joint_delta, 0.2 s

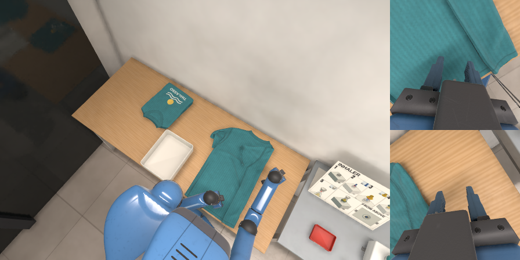R joints -20 39 68 -14 -78 25, 736 -33 905, 53 -5 -85, -10 -100 0, 44. L joints -28 -18 143 1 -105 2, 328 82 878, 29 -17 -94, -44 -90 2, 44. Torso joints 631. Base. Camera 84 21 2388, 26 33 -91, 78 -62 0

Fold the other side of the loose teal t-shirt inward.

R499500501499499501500 L501499501501501499500 B499498554
